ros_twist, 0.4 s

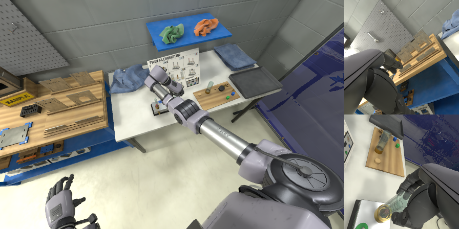R 594 -386 957, 0 0 -100, -68 -73 0, 33, tips 13 23 124, 23 71 125, 5 72 125, -12 43 55, -28 40 51. L 433 321 1016, 48 6 -88, -88 8 -47, 96, tips 15 12 123, 26 -105 124, 5 -106 125, -16 -106 122, -40 -102 103. Base. Head -39 62. Camera 210 -40 1614, 36 -29 -88, -63 -78 0

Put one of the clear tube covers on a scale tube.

right_twist: {linear: {x: -0.001, y: 0.000, z: 0.000}, angular: {x: 0.01, y: -0.01, z: 0.84}}
right_gripper: {position: 0.040}
right_thumb: {thumb_x: -0.001, thumb_y: -0.011, thumb_z: 0.001}
right_index: {index_x: 0.000, index_y: 0.012, index_z: 0.000}
right_middle: {middle_x: 0.000, middle_y: 0.014, middle_z: 0.001}
right_ring: {ring_x: 0.000, ring_y: 0.000, ring_z: 0.000}
right_little: {little_x: 0.000, little_y: 0.000, little_z: 0.000}
left_twist: {linear: {x: 0.000, y: 0.000, z: 0.000}, angular: {x: 0.00, y: 0.00, z: 0.00}}
left_gripper: {position: 0.096}
left_thumb: {thumb_x: 0.000, thumb_y: 0.000, thumb_z: 0.000}
left_index: {index_x: 0.000, index_y: 0.000, index_z: 0.000}
left_middle: {middle_x: 0.000, middle_y: 0.000, middle_z: 0.000}
left_ring: {ring_x: 0.000, ring_y: 0.000, ring_z: 0.000}
left_little: {little_x: 0.000, little_y: 0.000, little_z: 0.000}
cmd_vel: {linear: {x: 0.000, y: 0.000}, angular: {z: 0.000}}
head: {pan: 0.00, tilt: 0.00}
